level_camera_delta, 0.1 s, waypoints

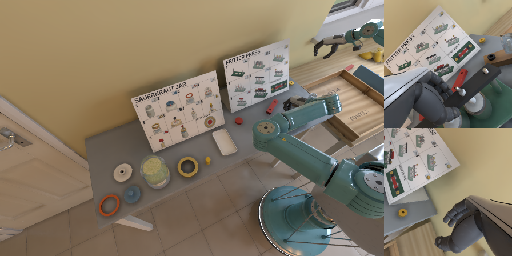R 714 663 907, -1 99 11, -79 -8 61, 34, tips 15 22 124, 21 71 126, 4 72 125. L 472 732 555, -1 100 4, 40 4 -91, 24, tips 14 -25 124, 21 -64 125, 4 -64 125. Base. Camera 846, -3 84 54, 100 4 0

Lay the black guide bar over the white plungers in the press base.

R499501501500500500499t500500500i500501500m500500500 L500510500498500501503t500501500i500499500m501498500 B500500500
